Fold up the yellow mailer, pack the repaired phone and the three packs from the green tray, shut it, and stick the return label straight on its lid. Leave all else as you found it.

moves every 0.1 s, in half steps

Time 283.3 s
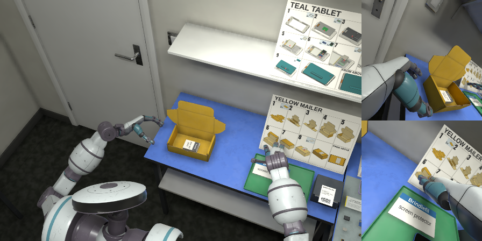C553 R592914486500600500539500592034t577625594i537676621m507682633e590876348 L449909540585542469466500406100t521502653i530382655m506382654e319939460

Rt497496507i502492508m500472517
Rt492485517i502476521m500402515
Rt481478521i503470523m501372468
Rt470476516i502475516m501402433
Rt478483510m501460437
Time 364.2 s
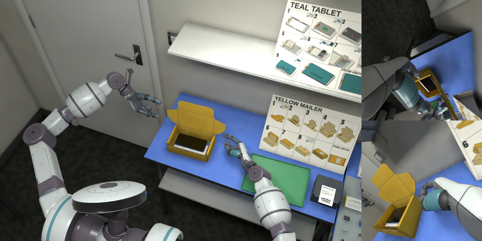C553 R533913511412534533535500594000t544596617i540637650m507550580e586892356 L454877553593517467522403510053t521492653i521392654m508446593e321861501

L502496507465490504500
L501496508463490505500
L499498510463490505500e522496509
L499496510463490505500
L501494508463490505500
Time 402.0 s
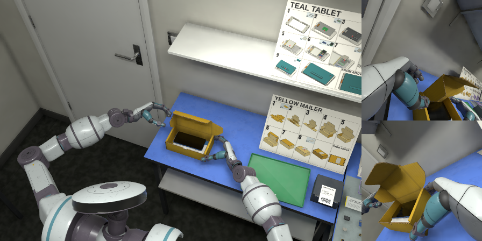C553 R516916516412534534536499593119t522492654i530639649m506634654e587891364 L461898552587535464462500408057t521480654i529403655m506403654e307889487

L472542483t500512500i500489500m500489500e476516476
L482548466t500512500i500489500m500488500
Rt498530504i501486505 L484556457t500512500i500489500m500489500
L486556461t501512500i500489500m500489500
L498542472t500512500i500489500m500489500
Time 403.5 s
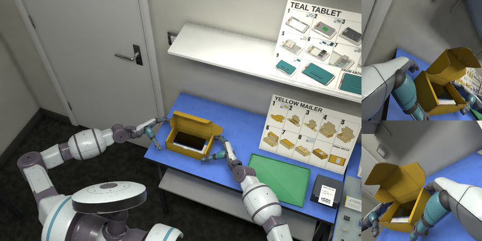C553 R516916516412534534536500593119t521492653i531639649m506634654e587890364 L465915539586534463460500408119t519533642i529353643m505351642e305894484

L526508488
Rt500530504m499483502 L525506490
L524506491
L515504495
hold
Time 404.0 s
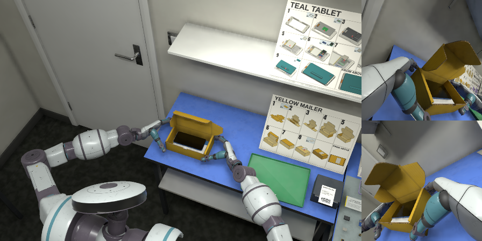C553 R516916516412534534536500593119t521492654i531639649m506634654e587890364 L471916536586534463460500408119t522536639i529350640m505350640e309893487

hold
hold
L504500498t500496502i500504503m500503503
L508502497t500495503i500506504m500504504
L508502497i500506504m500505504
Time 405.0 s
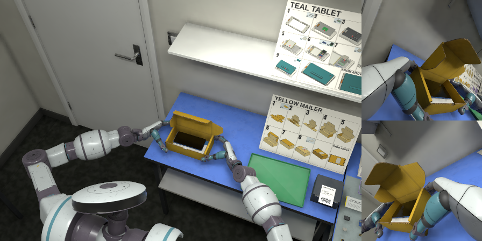C553 R516916516412534534536500593119t522492654i531639649m506634654e587890364 L472917536586534463460500408119t522528643i530360647m505360648e310894487

Lt500495503i500499500m500504503
Lt500496503m500505503
Lt500496503m500505503
Lt500497502m500505503
L500500500t500496503m500505503
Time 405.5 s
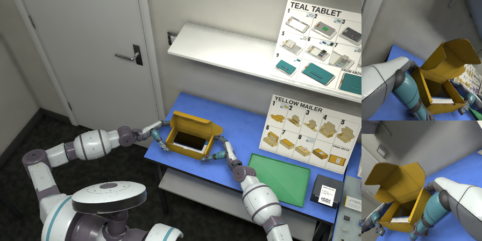C553 R516916516412534534536500593119t521492654i531639649m506634654e586891364 L472917536586534463460500408119t522523647i530358647m506367653e310894487

Lt500496503m500505502
Lt500495503m500501500
Rt499526504i499488504m499485502 Lt500493503
Rt500512502i500494502m500493501 Lt500491502i500506502m500504500
Rt500499500i501500500m500500499 Lt500482504i500513505m500509502
Ri500501500m500501500 Lt501474505i500518506m500513502
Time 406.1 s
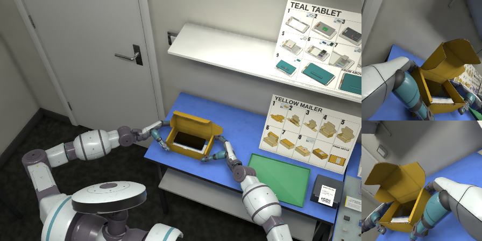C553 R516916516412534534536500593119t522491653i531639649m507635654e586891364 L472916536586534463460500408119t521515650i529362648m506369654e309894487

Ri500501500m500501500 Li500516505m500513502
Rt500501500i500500499m500501499 Li500513504
Rt500499500i500501499m500502499 Lt500479504m500512501
Rt500494497i500504496m500505496
Rt499485492i499507494m499506495
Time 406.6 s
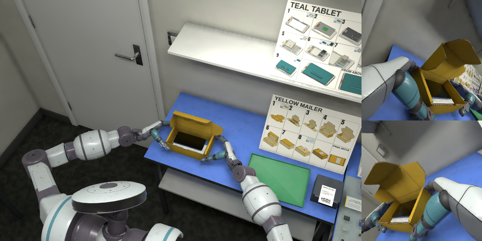C553 R516916516412534533536500593119t522488652i531642647m507638652e587890364 L472916536586534463461501408119t521513651i529365649m506370655e309894487

Rt498482490i499508493m499508493
Rt500487493i499505496m499505496
Rt500495497i500501499m500502498
Ri500498502
R504498498500502500500i500497502
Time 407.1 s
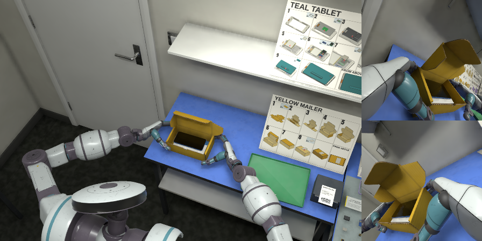C553 R516916516412534533536500593119t521472644i530648642m506645646e587890364 L472916536586534463460501408119t522513651i530364649m506369654e309894487

R510496495500506500500i500497502
R519492490500506500500i500497502
R529490485500504500500i500497502 Lt500481503m500515501
R534492485
R536494486
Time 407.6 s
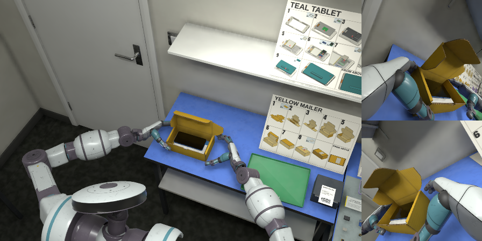C553 R522914513413534537539500592119t521472644i530644644m506645646e588888360 L472916536586534463460501408119t522512651i530363648m506368654e310894487

R526498491
R512498495
Re503494500
Le500492503
hold
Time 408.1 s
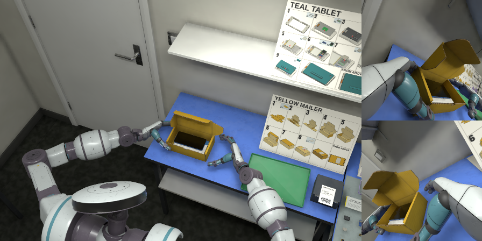C553 R525914512413534537539500592119t521472644i530644645m506645646e588887357 L472916536586534463460501408119t522511652i530363648m506368654e310894487

hold
R518494510t500502501i500498502m500497502
R537486519t500505503i500495504m500493504
R550480525t500509505i500492506m500491506
R547482525t501510506i500489506m500489506 Lt499483503m500517502
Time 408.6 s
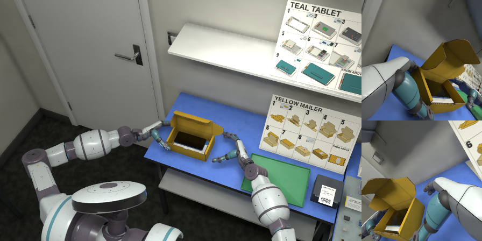C553 R532911516413534536539500592119t521478647i530638649m506637651e587889359 L472917536586534463460501408119t522511652i530363648m506368654e310893487

R536484529t501508505i500489506m500489505
R520488531t500506503i500489504m500488503
R512490535t500506502i500489502m500489501
R512490535t500508502i500490501m500490500
R512492535t500510502i500492500m500490500
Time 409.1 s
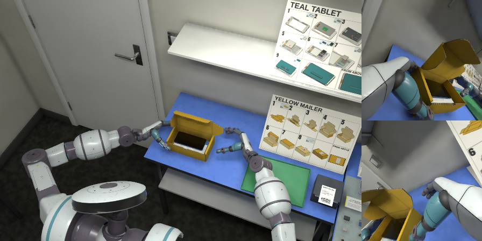C553 R537908524413534536539500592110t521490653i530620654m506620654e586892366 L472917536586534463460501408119t522512651i530363648m506368655e310893487

R515490534i500492500m500490500
R513490533t500507500i500491500m500489500e498500533
R515488534t500507500i500490500m500489500
R516488533t500509500i500489500m500489500
R513488533t500510500i500489500m500489500
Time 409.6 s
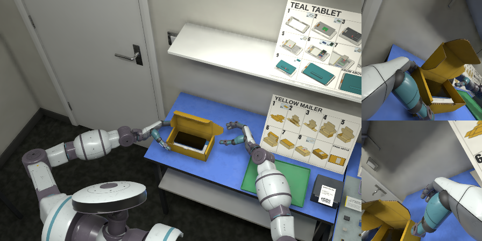C553 R540906533413534536538500592081t521503653i530605654m506603654e585893374 L472917536586534463460501408119t522512651i530363648m506368655e309893487

R516490533t500511500i500489500m500489500
R516490530t500511500i500489500m500490500
R510492519t500511500i500495500m500495500
R505496507t500510500i500495500m500496500
Rt500510500i500496500
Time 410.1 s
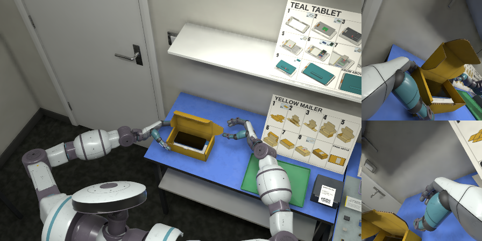C553 R543904538413534536539500592054t521519653i530594654m506592654e584894379 L472917536586534463460501408119t522512651i530363648m506368655e309893487

Rt500501500i500497500
R500502500t501508499i500491499m500496499
R499498502t500501500i501500500m499500500
R498486506t500502500i501500500
R496472507t499500501i500504501m500502501 Lt499484503
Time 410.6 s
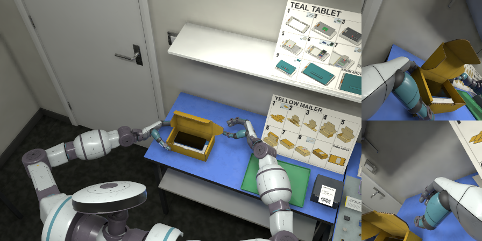C553 R543902538413534536539500592046t522523653i530590654m505591654e584893380 L472917536586534463460501408119t522512651i530363648m506368655e309893487

R495464509500502500500t500501500
R491462508t500501500e506474508
R486464507
R485472502
R490484499
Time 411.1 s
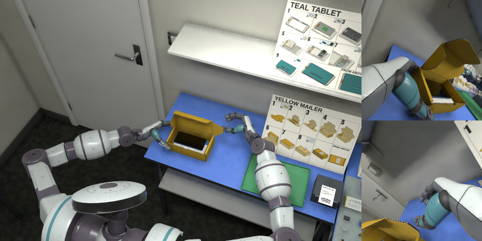C553 R540894540414534537540500592046t522525653i530591655m506591655e585888382 L472917536586534463460501408119t522512651i530363648m506369655e310893487

hold
hold
hold
R497500495
R494500489
R491498486
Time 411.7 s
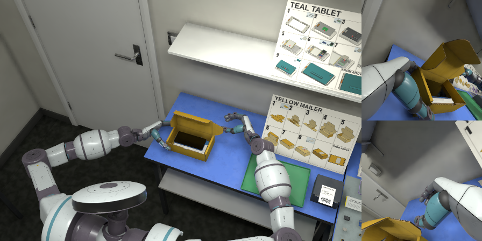C553 R539894539414534537540500592046t522525653i530591655m506591655e585888380 L472916536586534463460501408119t522512651i530363648m506369655e309893487

R489498485
R489498482
R489500479
R490502478
R491502476
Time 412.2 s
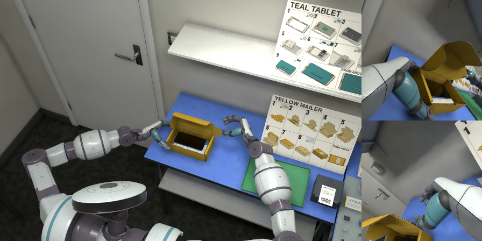C553 R537894534414534537540500592046t521525653i530591655m506591655e586886376 L472916536586534463460501408119t521512651i530363648m506369655e309893487

R490504478
R486504480
R485504481e506488484 Lt500484503m499517502
R483502483
R482500484t500497500
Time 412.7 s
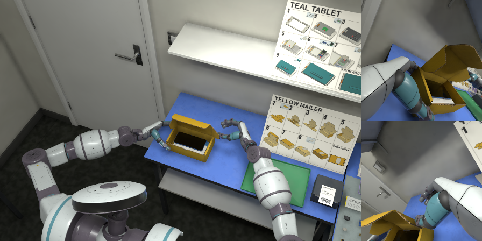C553 R534894529414534537540500592044t521527653i530591655m506591655e588884372 L472916535586534462460501408119t521513651i530364649m506369655e309893487

R482500487t500496500
R482500490
R481502491t501494501
R477502493
R471500496t502493501
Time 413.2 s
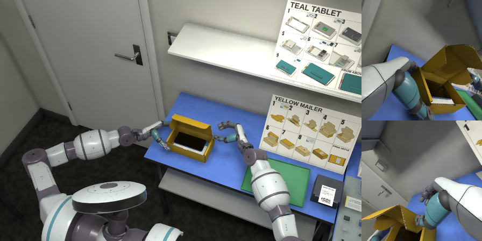C553 R530895526414534537540500592044t521527653i530591655m506591655e588883370 L472916535586534462459501409119t521513651i529364649m506369655e309893487

R469498499
R468496503
R469496508
R472496513
R474496517e499492523
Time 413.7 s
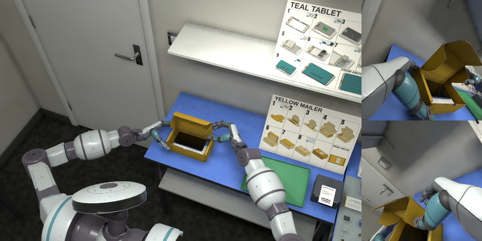C553 R522894527414534537539500592050t522521653i530591655m506591655e588882372 L472916535586534462460501408119t521513651i529364649m506369655e309893487

R474498520t501500500
R477498523t501501500
R480498523t500502500
R485498524t500503500
R487498523
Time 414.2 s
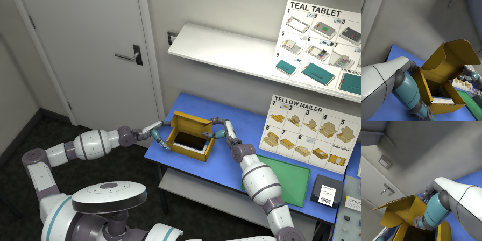C553 R517893533414534537539500592049t521522653i530591655m506591655e587882379 L472916536586534463460501408119t522513651i529364649m506369655e309893487

R493500517t500503500
hold
R502500501
R500500500
Rt500502500
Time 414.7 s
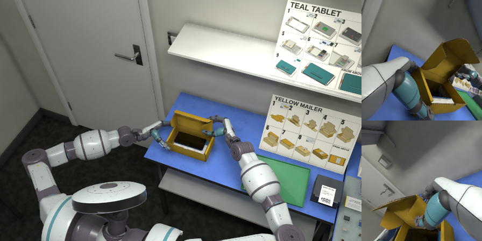C553 R516893535414534537540500592047t521524653i530591655m506591655e587882381 L472916536586534463460501408119t522513651i529364649m506369655e309893487

hold
R501502508
R498502517
R499502523t500502499
R501500523
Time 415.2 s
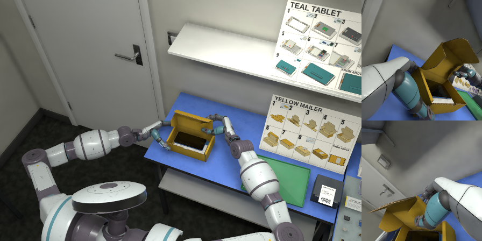C553 R516893538414534537539500592046t522525653i530591655m506591655e586883384 L472916536586534463460501408119t522513651i529364649m506369655e309893487

Rt500502499
R502500507
hold
Rt500502500
Lt498485502i501513504
R502500491
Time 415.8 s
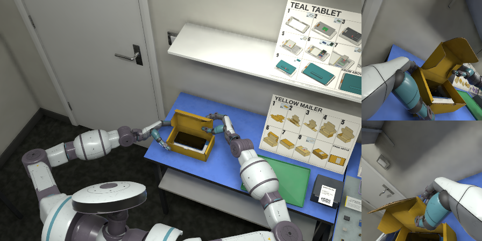C553 R516893539414534537540500592046t521525653i530591655m506591655e585883385 L472916536586534463460501408119t522512651i529364649m506369655e309893487

R504498477e509488478
R508498467
R512498465 Lt497486502m499519501
R515502471
R520504475
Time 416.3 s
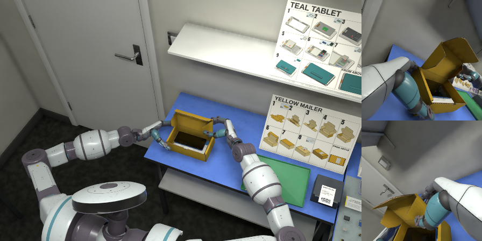C553 R518893532414534538540500592045t522525653i530591655m506591655e587881378 L472916536586534463460501408119t522511652i530363648m506368655e309893487

R523504480
R527502484t500501501
R526502488t500500501 L500500500499500502500
R525504493 Li501515505
R525500493t500499500
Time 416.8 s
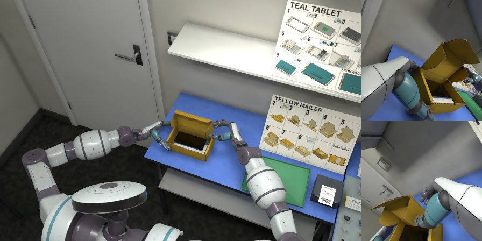C553 R524893528414534537540500592045t521526654i530591655m506591655e588882373 L472916536586534463460500408119t522511652i530363648m506368655e309893487

R525502490
R523498489
R523498489
R518498492
hold
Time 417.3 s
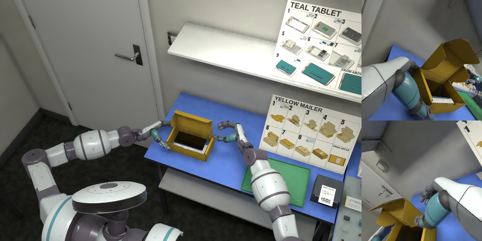C553 R530893526414534537540500592046t521525654i530591655m506591655e588883369 L472916536587534463460500408119t522511652i530363648m506368655e309893487

hold
hold
R502472501492498493500t500502500i500498500m500499500e506468508
R505442504485498487500t500506499i500496499m500498499
R507420504482498484500t500502500i500498500m500498500
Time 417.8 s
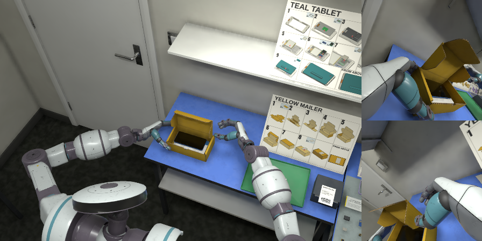C553 R531888526415539535539503592043t521527654i530590655m506591655e589878371 L472916536586534463460501408119t522511652i530363648m506368655e309893487

R502428504480496483500t500502500i500498500m500499500
R491428511477496480500t500504499i500497500m500498500
R473428519476496479500t500499500i500499500m500499500e496444565
R460432524474496478500t500499500
R458440527476496476500
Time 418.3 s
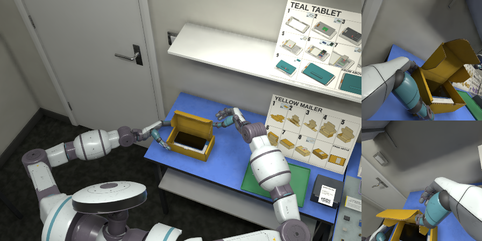C553 R527871529421557523537514592039t521529653i530587655m506588654e589865383 L472916536587534463460500408119t522511652i530363648m506368655e309893487

R450460539477496477500i500501500
R438478549479496482500
R429488557480496483500e462460607
R428492554482498484500
R437500541489498488500
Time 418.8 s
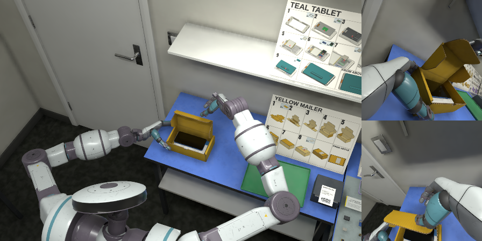C553 R512865540431572509538525589040t521528653i530588655m506589654e581855408 L472916536587534463460501408119t522511652i530363648m506368655e309893487

R449512525
R460518515
R461516511
R474510509
hold
